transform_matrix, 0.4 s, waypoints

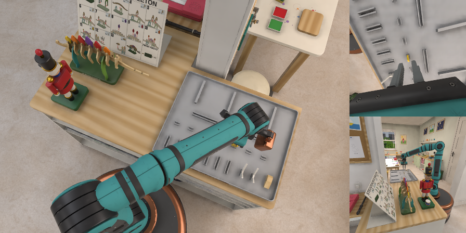R 500 -306 116, 0 0 -100, 100 0 0, 22. Base. Camera 135 -189 1146, 32 13 -94, 39 -92 1
matrix: -0.004 1.000 0.000 0.500 1.000 0.004 0.004 -0.306 0.004 0.000 -1.000 0.116; gripper: 0.022
base: 0.000 0.000 0.000

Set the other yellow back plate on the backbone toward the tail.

matrix: -0.004 1.000 -0.001 0.499 1.000 0.004 0.004 -0.318 0.004 -0.001 -1.000 0.043
